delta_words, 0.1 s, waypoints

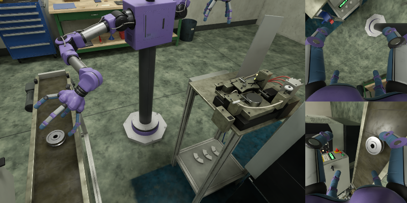R -446 663 572, -67 61 -43, 74 58 -34, 180, tips 0 -100 179, 100 0 179, 0 99 179, -99 0 179. L 471 373 1330, 0 100 0, -84 0 -54, 195, tips 0 110 179, 110 0 179, 0 -110 179, -110 0 179. Camera 1721, 3 67 74, 100 -5 0

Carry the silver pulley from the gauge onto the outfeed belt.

R right 17 up 9 away 8 tipaway 0 open 1t500500500i500500500m500500500r500500500 L right 0
